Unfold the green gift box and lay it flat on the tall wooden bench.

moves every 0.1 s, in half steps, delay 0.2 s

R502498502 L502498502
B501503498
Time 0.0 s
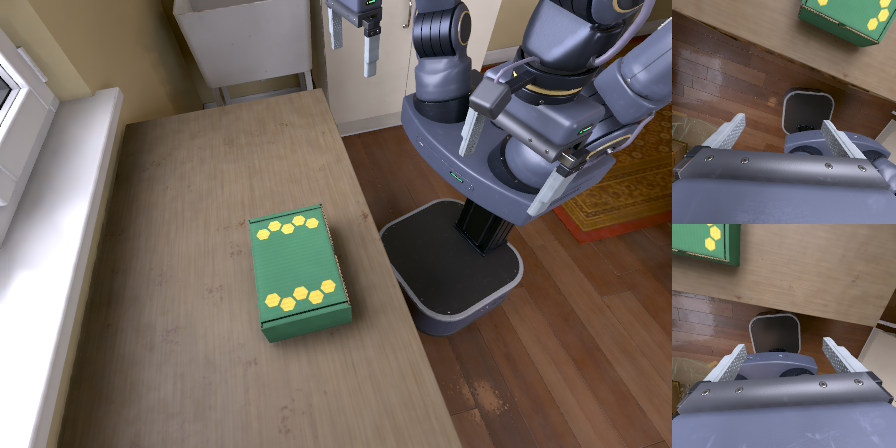C554 R505585408500600500452500588110e538520479 L549583327500600500451500587110e624521351

B505511493
B511522487
B516533481
B520542475
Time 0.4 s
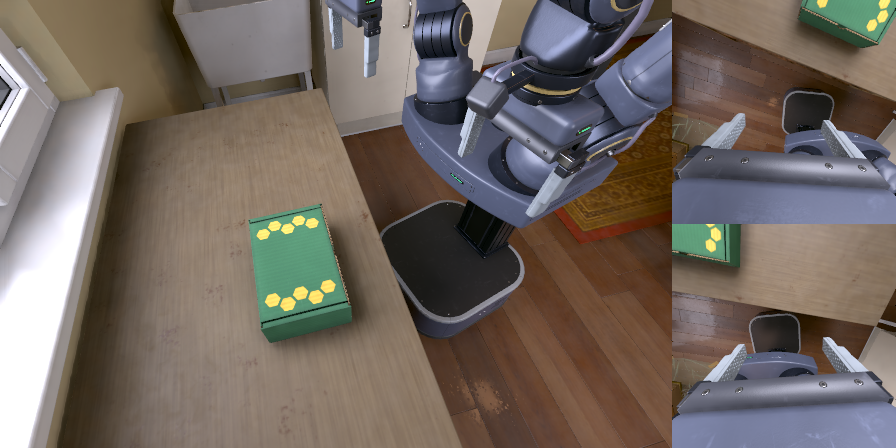C554 R505585405500600500453500588110e539520475 L548583323500600500453500588110e622521345

B524550469
B526553467
B528557464
B529558464
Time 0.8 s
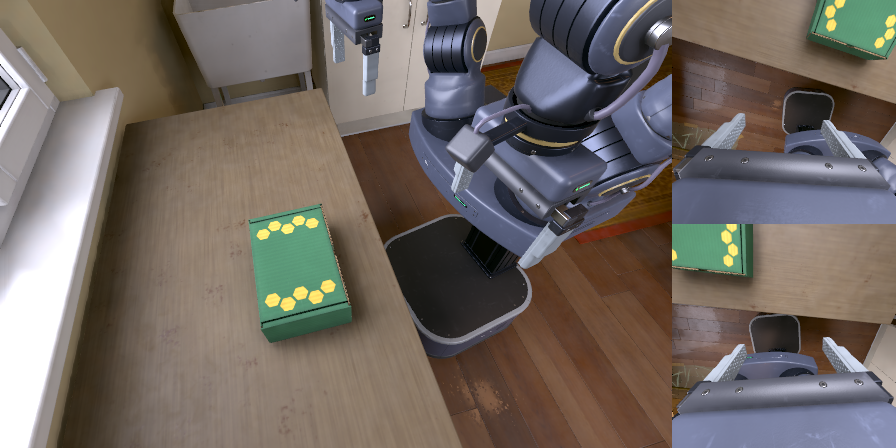C554 R504585390500600500461500592110e544520457 L540583305500600500461500592110e616521321

B527556466
B526553468
B523546472
B519538477
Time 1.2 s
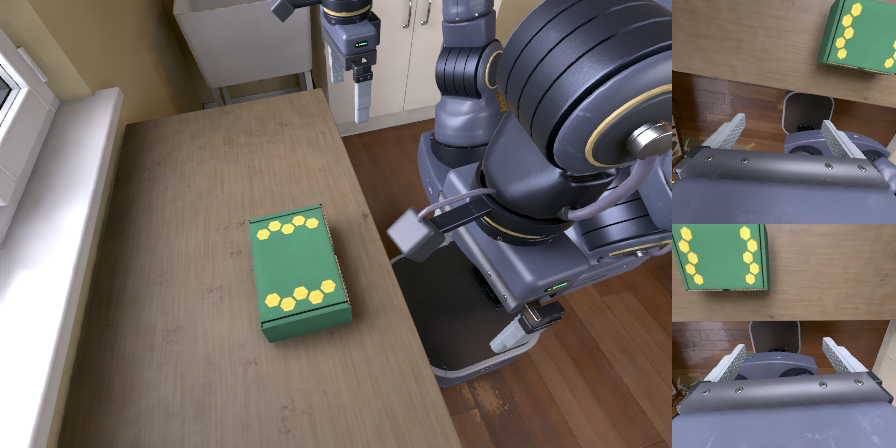C554 R502585372500600500471500596110e548520435 L528583284500600500471500596110e605521292

B514530482
B508519488
B503508494
hold
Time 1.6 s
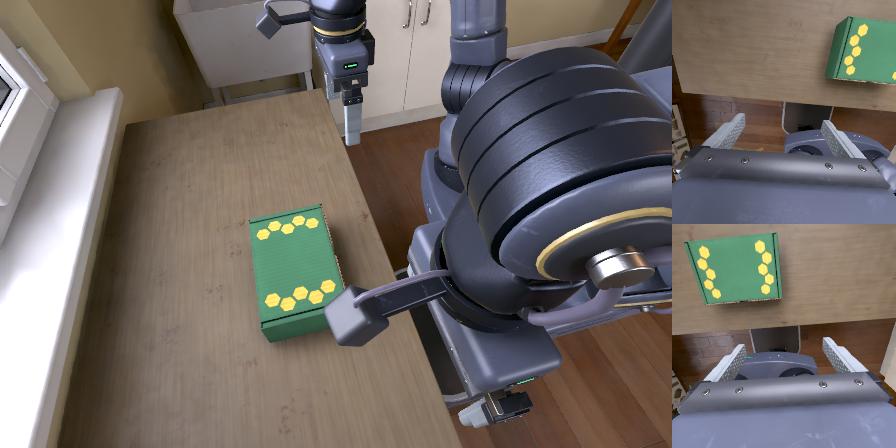C554 R499585363500600500477500597110e550520423 L521583273501600500476500597110e599521277

hold
hold
hold
L502498502 E509504
